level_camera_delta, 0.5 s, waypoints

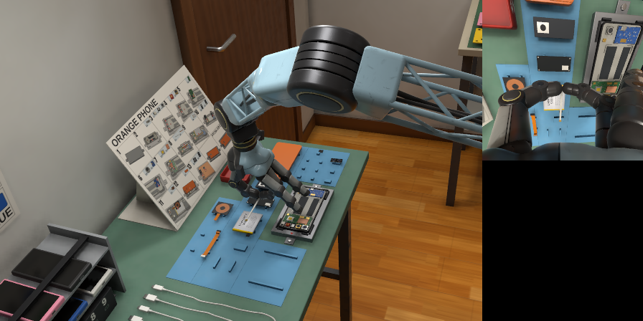R -67 981 1180, 11 99 4, 91 -8 -40, 0, tips 0 -13 158, 30 116 164, 0 9 160, -30 116 164. Camera 1034, -7 59 81, 99 12 0

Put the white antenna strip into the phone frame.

R604519541501501500500t500502499i500503497m500497499r500500500
